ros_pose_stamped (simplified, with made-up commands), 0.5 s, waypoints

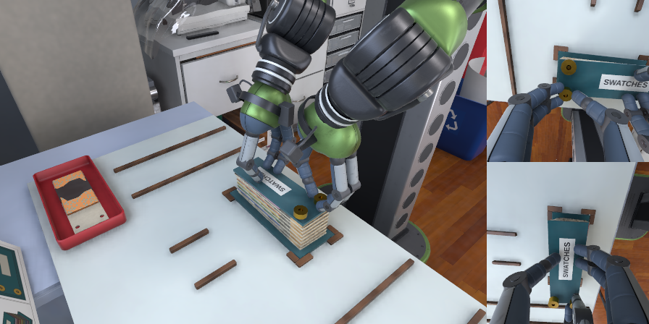R 463 117 94, 0 0 -100, -98 -18 0, 20, tips 0 -19 145, 12 17 146, -12 18 146. L 439 218 96, 0 1 -100, 1 -100 -1, 11, tips 0 14 145, 12 -14 146, -12 -13 146. Base. Camera 749 465 446, -46 -66 -60, -81 59 -3
right_pose: {position: {x: 0.4625, y: 0.1168, z: 0.0943}, orientation: {x: -0.768, y: 0.641, z: -0.001, w: 0.001}}
right_gripper: {position: 0.0199}
right_thumb: {thumb_x: 0.0000, thumb_y: -0.0193, thumb_z: 0.1450}
right_index: {index_x: 0.0115, index_y: 0.0174, index_z: 0.1463}
right_middle: {middle_x: -0.0115, middle_y: 0.0180, middle_z: 0.1461}
left_pose: {position: {x: 0.4392, y: 0.2177, z: 0.0959}, orientation: {x: -1.000, y: -0.007, z: 0.000, w: 0.007}}
left_gripper: {position: 0.0110}
left_thumb: {thumb_x: 0.0000, thumb_y: 0.0141, thumb_z: 0.1448}
left_index: {index_x: 0.0115, index_y: -0.0144, index_z: 0.1459}
left_middle: {middle_x: -0.0115, middle_y: -0.0135, middle_z: 0.1461}
base: {forward: 0.0000, left: 0.0000, turn_left: 0.000}

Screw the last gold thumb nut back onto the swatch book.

right_pose: {position: {x: 0.4624, y: 0.1163, z: 0.0924}, orientation: {x: -0.768, y: 0.641, z: 0.002, w: -0.001}}
right_gripper: {position: 0.0209}
right_thumb: {thumb_x: 0.0000, thumb_y: -0.0196, thumb_z: 0.1457}
right_index: {index_x: 0.0115, index_y: 0.0181, index_z: 0.1471}
right_middle: {middle_x: -0.0115, middle_y: 0.0178, middle_z: 0.1471}
left_pose: {position: {x: 0.4381, y: 0.2189, z: 0.0951}, orientation: {x: -0.955, y: 0.297, z: 0.001, w: 0.004}}
left_gripper: {position: 0.0083}
left_thumb: {thumb_x: 0.0000, thumb_y: 0.0130, thumb_z: 0.1453}
left_index: {index_x: 0.0115, index_y: -0.0129, index_z: 0.1463}
left_middle: {middle_x: -0.0115, middle_y: -0.0131, middle_z: 0.1462}
base: {forward: -0.0001, left: 0.0001, turn_left: 0.000}
